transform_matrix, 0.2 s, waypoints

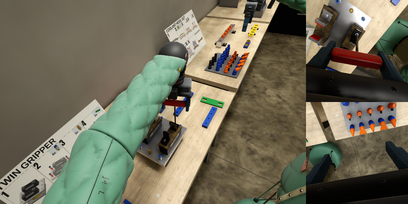R 513 -671 318, 0 0 -100, 0 -100 0, 110. L 600 6 261, 0 0 -100, -95 -32 0, 83. Base. Camera 376 408 738, 45 -56 -70, -83 -54 -11
right matrix: 1.000 0.000 -0.002 0.513 0.000 -1.000 0.001 -0.671 -0.002 -0.001 -1.000 0.318; gripper: 0.110
left matrix: 0.321 -0.947 -0.002 0.600 -0.947 -0.321 -0.004 0.006 0.003 0.004 -1.000 0.261; gripper: 0.083
base: 0.000 0.000 0.000

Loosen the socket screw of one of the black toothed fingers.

right matrix: 1.000 0.000 -0.001 0.513 0.000 -1.000 0.000 -0.671 -0.001 0.000 -1.000 0.318
left matrix: 0.710 -0.704 -0.001 0.600 -0.704 -0.710 -0.004 0.007 0.001 0.004 -1.000 0.261; gripper: 0.060
